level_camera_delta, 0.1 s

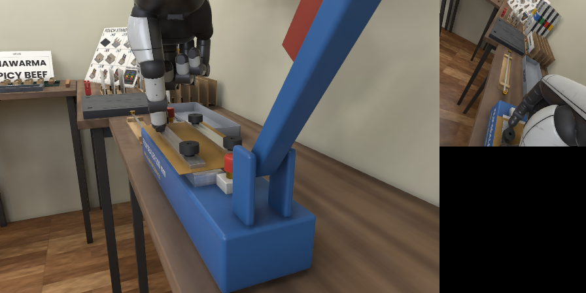R -89 103 484, 0 100 -1, -10 0 99, 18, tips 21 39 177, 21 94 178, 9 62 103, -14 58 93, -31 56 84. Base. Camera 205, 0 31 95, 100 0 0

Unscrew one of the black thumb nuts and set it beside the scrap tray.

R500499501500536500500t500500500i500499500m500500502r500500501l500500500 B500500500
